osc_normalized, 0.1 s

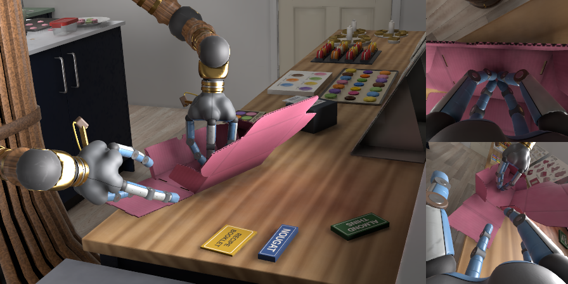R 566 -256 887, 18 90 -39, 92 -29 -25, 195, tips 0 -130 170, 32 5 189, 0 112 178, -32 3 189. L 623 21 823, -1 -18 -98, -38 91 -16, 8, tips 0 13 178, 14 0 179, 0 -14 179, -14 0 179. Base. Camera 1238 -1339 1411, -38 86 -34, 92 39 -5

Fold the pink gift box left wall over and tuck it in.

[0.005, 0.021, -0.016, 0.000, 0.000, 0.000, -1.00, 0.000, -0.019, -0.017, 0.000, 0.000, 0.000, 0.000, 0.000, 0.000, 0.000, 0.000, 0.000, 0.000, 0.000, -0.003, 0.000, 0.000, 0.000, 0.80, 0.000, 0.007, 0.000, 0.000, 0.000, 0.000, 0.000, 0.000, 0.000, 0.000, 0.000, 0.000, 0.000, 0.000, 0.000]
